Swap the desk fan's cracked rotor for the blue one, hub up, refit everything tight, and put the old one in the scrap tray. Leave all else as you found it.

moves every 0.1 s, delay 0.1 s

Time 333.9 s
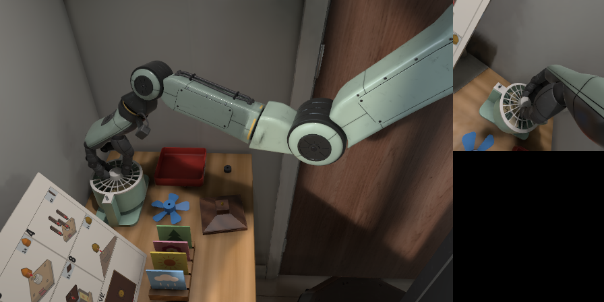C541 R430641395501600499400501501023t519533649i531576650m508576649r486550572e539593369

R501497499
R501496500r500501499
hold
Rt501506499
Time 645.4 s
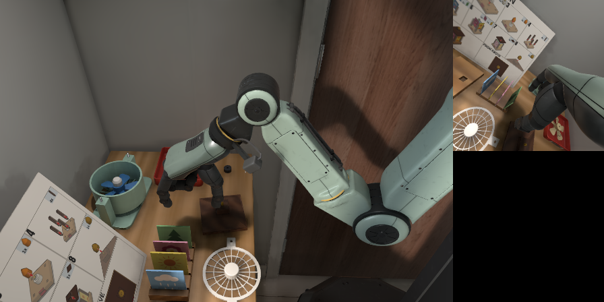C541 R480631361500600498400500501053t519507649i519605650m508552590r487548580e572631353

Rt500495500i503506500m499501513
Rt500488500i506510501m498517540
Rt500484499i509516500m499543554
Rt500486498i507510500m501566543
Ri505508498m502550518
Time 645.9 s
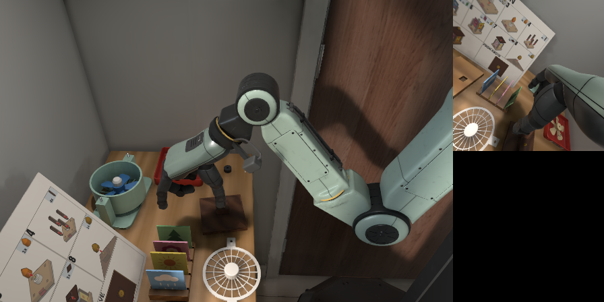C541 R480631361500600498400500501079t519495649i526617651m506569631r487548580e572631353

Rm502531502
Ri501503499m501513499
Rm500507500
hold
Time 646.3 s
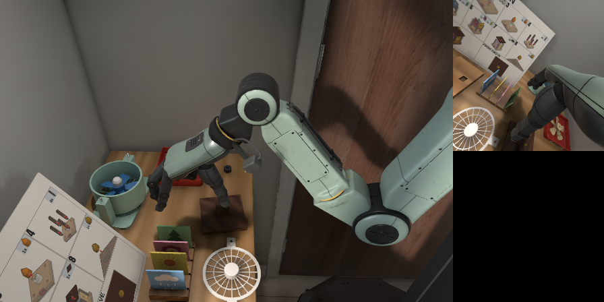C541 R480631361500600498400500501115t519488647i530621651m508623650r487548580e572631353

hold
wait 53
R502500498t500504501i501500500m500499500
R504501496t500509501i500496500m500496500
R506501494t500512501i500493500m500492500
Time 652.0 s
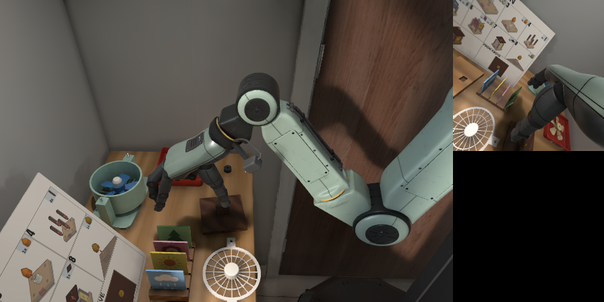C541 R480631361500600498400500501115t519488648i531623650m508626650r487548580e572631352

R508501493t500512500i500492499m500490500
R509503492t500511500i500494498m500489500
R509504492t500510500i500494499m500490500
R510504491t500510500i500492500m500490500
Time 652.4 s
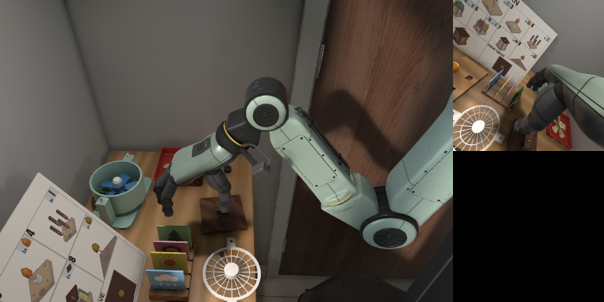C541 R483631358500600498400500501091t519503649i530612650m508615650r487548580e576632351

R511504490t500511500i500490500m500489500
R511504489t500511500i500490500m500489500
R512503488t500510500i500490500m500489500
R513503487t500509500i500490500m500489500
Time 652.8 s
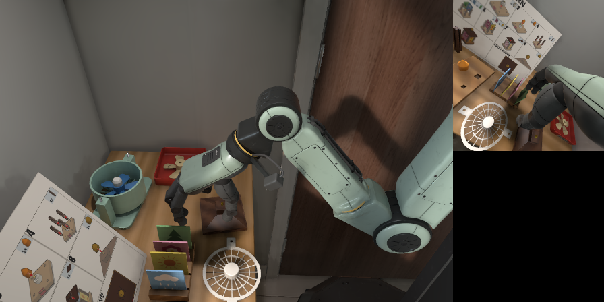C541 R488633353500600498400500501065t519516649i530601650m508601650r487548580e581633349

R513505487t500507500i500489500m500489500
R513506488t500501500i500495500m500495500
R514508488t500502500i500495500m500496500
R513511490t501502500i500498500
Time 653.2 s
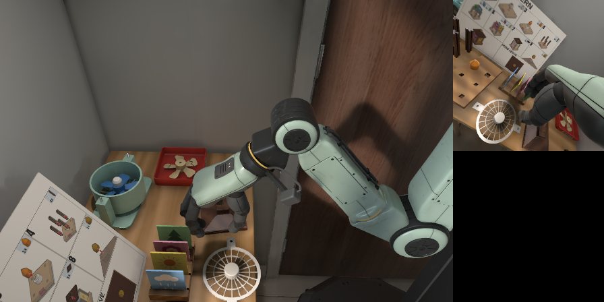C541 R494635348500600498400500501044t519525649i530589650m508588650r487548580e589634348

R511513492t501515497i500492499m500492498r500500497
R508516494t500501500i500498500m500499500r500501500
R505518496r500500501
R503518498
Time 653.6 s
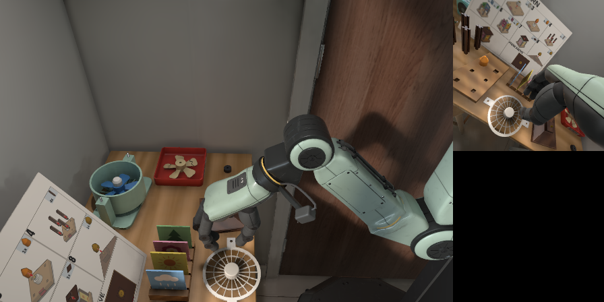C541 R499641344500600498400500501030t520533647i530583649m508583649r487548578e598635347

R502517498
R502517499
R501517500
R501516500
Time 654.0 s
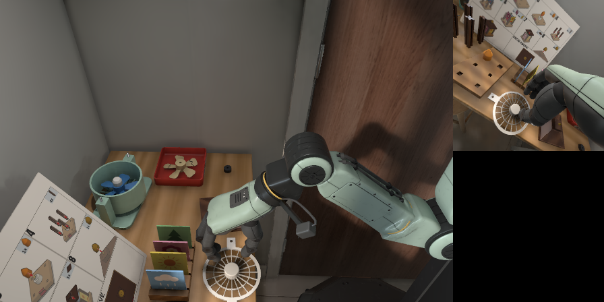C541 R500649343500600498400500501039t519527649i530585650m508586650r487548580e604634347

R501515500
R501513500501500500500
R501512500
R500510500500500500500
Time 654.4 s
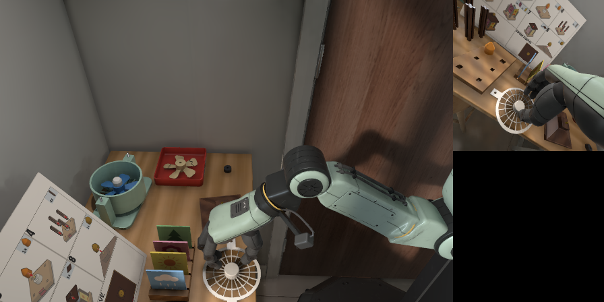C541 R500656343500600499400501501039t519527649i530585650m508586650r487548580e608634347

R499507499
hold
hold
hold
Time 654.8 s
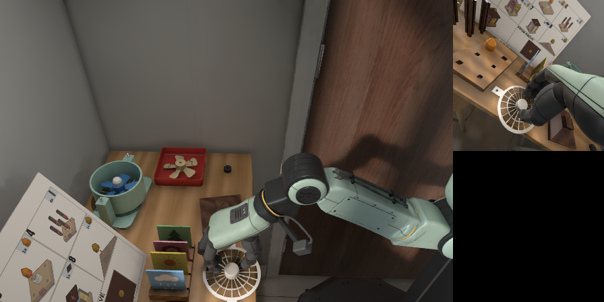C541 R500659343501600499400501501039t519527649i530585650m508586650r487548580e609634347

R500501500
R501504500
R500506500
R500505500
R500504500
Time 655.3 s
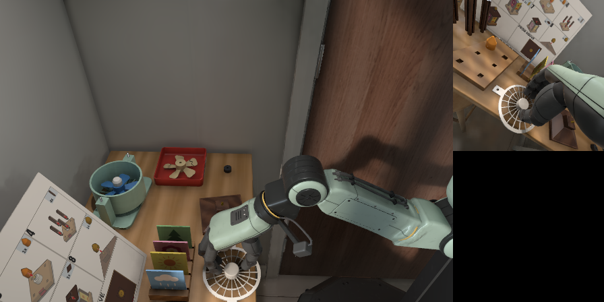C541 R500660343501600499400501501039t519527649i530585650m508586650r487548580e610634347

R500504500
R501504500
R501503500
R500502500
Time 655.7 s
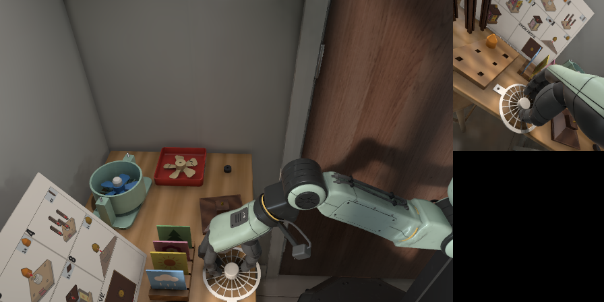C541 R501662343501600499400501501039t519527649i530585650m508586650r487548580e611634347

R500502500
hold
R501501500
R501501501
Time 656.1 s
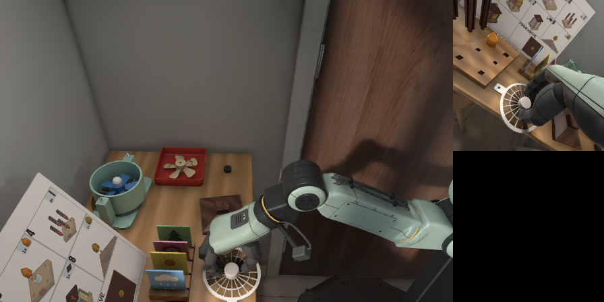C541 R500663343501600499400501501039t519527649i530585650m508586650r487548580e611634347

hold
R500500500
hold
Rt500499500
Rt500503500i500497500m500497500
Rt500505500i500495500m500495500
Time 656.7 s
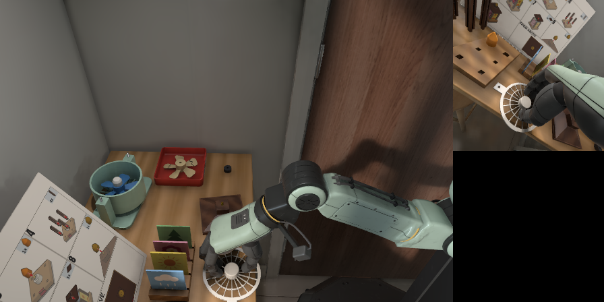C541 R501663343501600499400501501039t519527649i530585650m508586650r487548580e611634347

hold
Rt500504500i500495500m500495500
Rt500504500i500495500m500495500
Rt500504500i500495500m500495500
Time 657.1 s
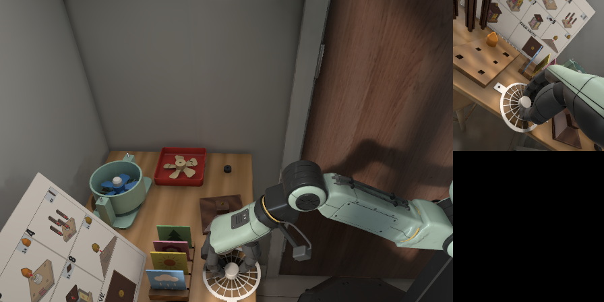C541 R501663343501600499400501501028t520532649i530579650m508579650r487548580e611634347

Rt500504500i500501500m500495500
Rt500499500m500495500
Rt500503499i500497499m500499499
Rt500507498i500494499m500498498r500500497
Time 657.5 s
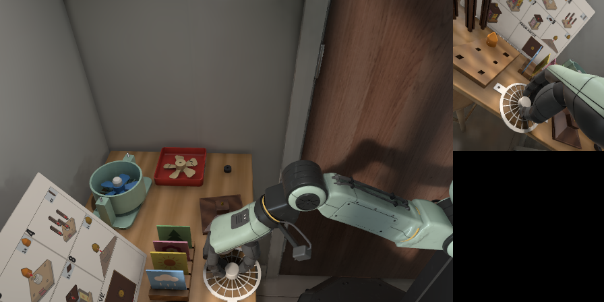C541 R501663343500600499400500501025t520532649i531579650m508575650r487548580e611634347

Rt500506499i500496500m500500499r500500496
hold
Rm500499500r500500497
Rr500501497
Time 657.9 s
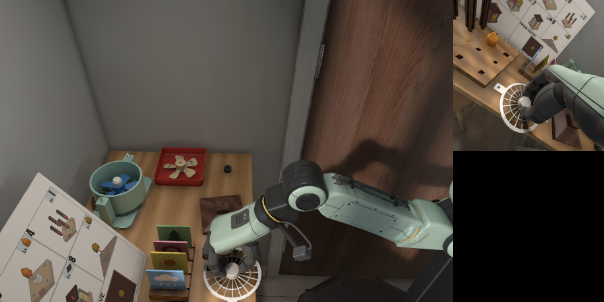C541 R501663343500600499400500501024t519533649i531577650m508576650r487548576e611634347

Rm500498499r500501497
Rt501506499i499497499
Rr500501498
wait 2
R499497500i500496499r500500499
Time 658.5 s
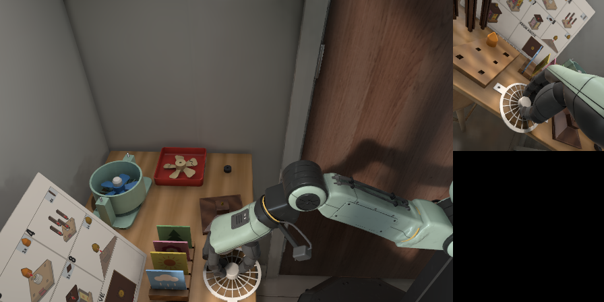C541 R501663343501600499400501501023t520534649i531577650m508576649r487550572e611634347

R499494500
R500492500
R501490500r500500499
R500488500500501500500
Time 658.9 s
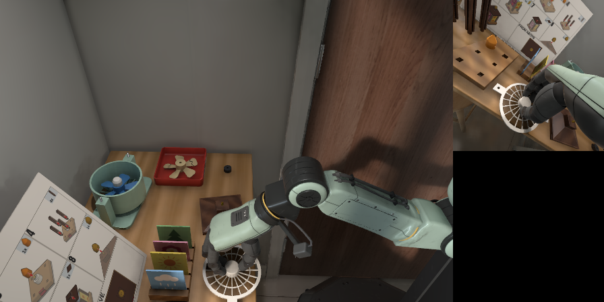C541 R501660343500600499400500501023t520534649i531577650m508576649r487550571e611634347

R499486501t500507499r500501499
R499485501
R499484500
R500484500500501500500
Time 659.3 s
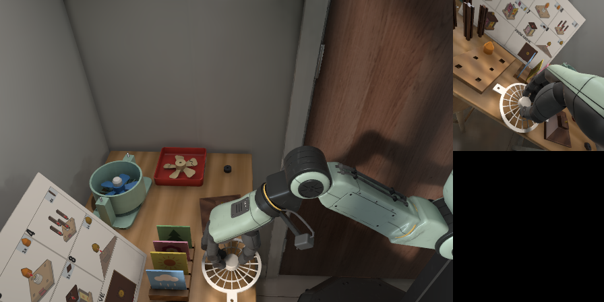C541 R500654343500600499400500502023t519534649i531577650m508576649r487551570e608634347

R500483501
R499483504
R499483508500501499500
R500485513
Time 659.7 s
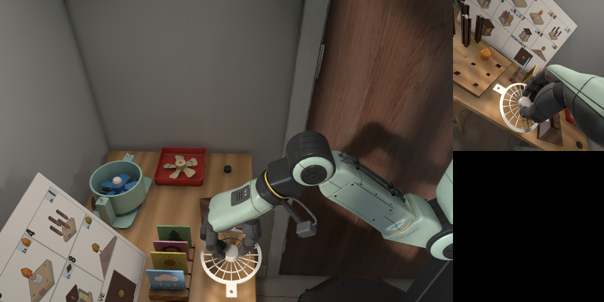C541 R500647344500600499400500503023t519534649i531577650m508576649r487551570e604634347

R499486516500501500500t502506498i499495499r500500499
R498489519500501500500
R497492521500501500500
R496492522
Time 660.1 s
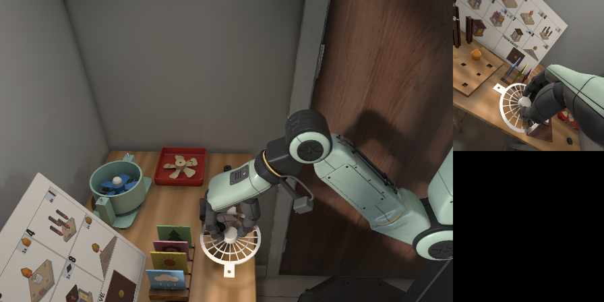C541 R500641352500600498400500505023t520534649i531577650m508576649r487551569e599635347

R496491522500501499500
R495491522
R493493522501502500500
R489494521
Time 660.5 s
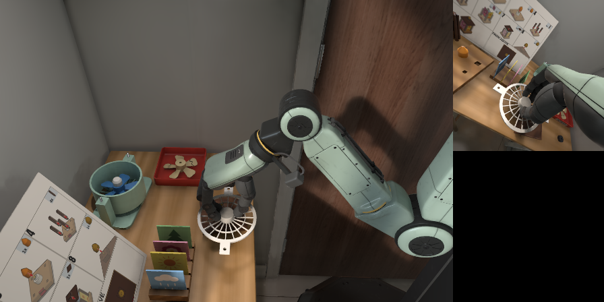C541 R498637362501600498400501506023t520534649i531577650m508576649r487551569e592634348

R486494519500501500500
R482496517500501500500
R478497515
R477497513501501500500
